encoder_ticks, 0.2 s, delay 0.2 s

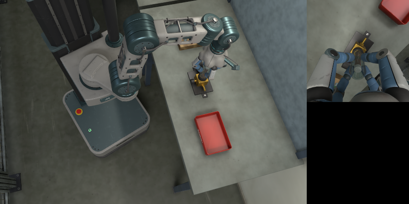R joints -23 -45 6 101 0 73 -170, 339 390 128, 0 0 -100, -51 -86 0, 29, tips 0 -24 155, 24 0 155, 0 23 155, -24 0 155. Torso joints 518. Base. Camera 622 -126 1079, -27 24 -93, 55 84 5
1783,1531,2116,3193,2049,2883,109,29,0,-24,155,24,0,155,0,23,155,-24,0,155,518,0,0,2048

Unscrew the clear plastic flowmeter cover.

1781,1531,2115,3193,2051,2883,109,37,0,-29,155,29,0,156,0,28,156,-29,0,155,518,0,0,2048
